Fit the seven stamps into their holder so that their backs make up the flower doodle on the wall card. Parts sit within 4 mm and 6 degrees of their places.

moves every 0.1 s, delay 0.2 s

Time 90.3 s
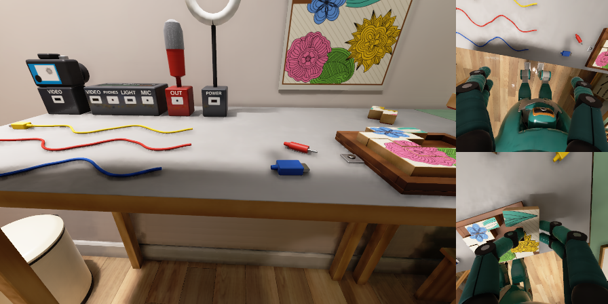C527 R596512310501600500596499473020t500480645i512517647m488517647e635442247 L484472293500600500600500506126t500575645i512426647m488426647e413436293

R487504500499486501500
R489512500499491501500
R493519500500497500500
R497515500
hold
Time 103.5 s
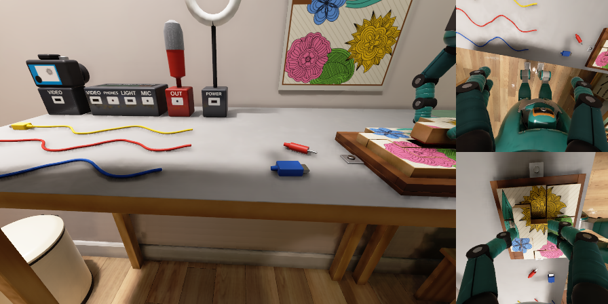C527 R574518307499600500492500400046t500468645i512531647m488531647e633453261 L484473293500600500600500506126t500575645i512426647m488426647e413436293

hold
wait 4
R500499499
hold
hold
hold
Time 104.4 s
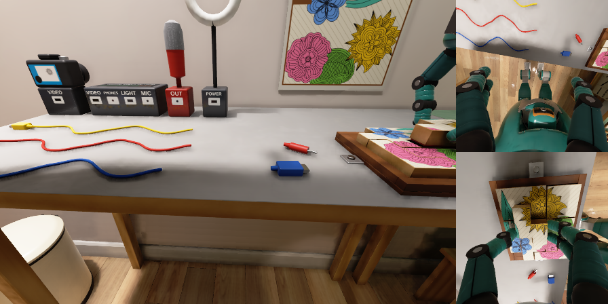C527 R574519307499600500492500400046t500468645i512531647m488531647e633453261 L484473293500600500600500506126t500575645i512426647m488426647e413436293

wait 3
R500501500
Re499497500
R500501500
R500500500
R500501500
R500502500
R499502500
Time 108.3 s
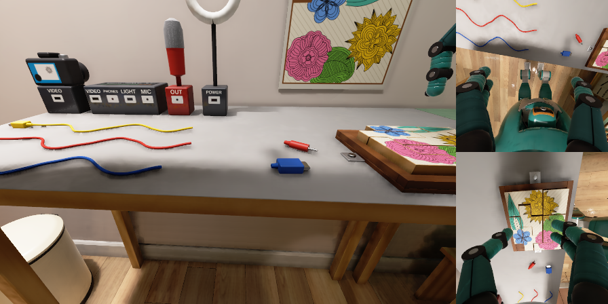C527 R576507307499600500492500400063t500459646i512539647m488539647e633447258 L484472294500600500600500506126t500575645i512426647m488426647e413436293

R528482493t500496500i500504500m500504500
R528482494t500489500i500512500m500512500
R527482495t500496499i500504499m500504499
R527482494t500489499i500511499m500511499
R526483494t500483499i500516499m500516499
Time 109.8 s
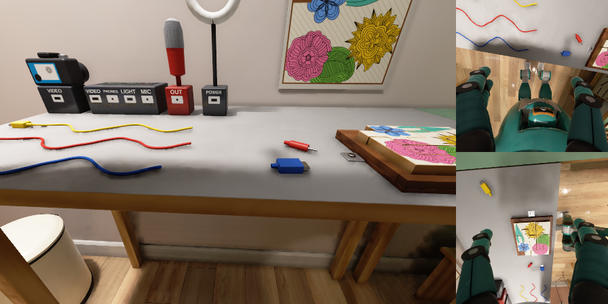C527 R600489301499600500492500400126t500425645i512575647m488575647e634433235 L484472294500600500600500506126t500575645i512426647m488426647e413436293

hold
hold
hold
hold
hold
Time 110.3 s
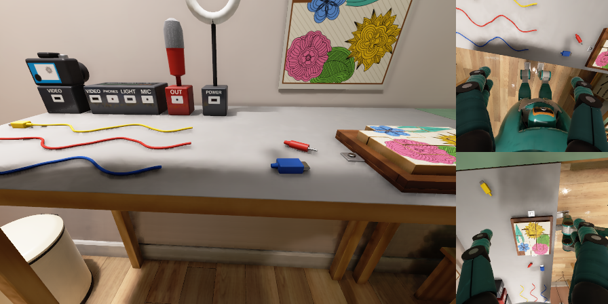C527 R600489301499600500492500400126t500425645i512574647m488574647e634433235 L484472293500600500600500506126t500575645i512426647m488426647e413436293

done
